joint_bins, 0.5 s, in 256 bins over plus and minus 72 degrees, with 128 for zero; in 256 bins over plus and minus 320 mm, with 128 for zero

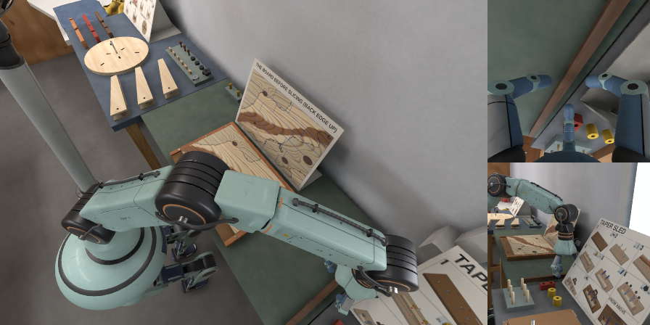R joints 41 38 63 7 69 38, 462 -408 23, 1 -4 -100, 16 -99 4, 58, tips 0 -37 139, 32 18 138, -31 19 138. Torso joints 139. Base. Camera 209 -352 693, 23 49 -84, 90 -44 0

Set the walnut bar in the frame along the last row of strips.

128 131 125 130 132 127 86 128 130 126 126 127 126 130 127 125 128 128 128 128
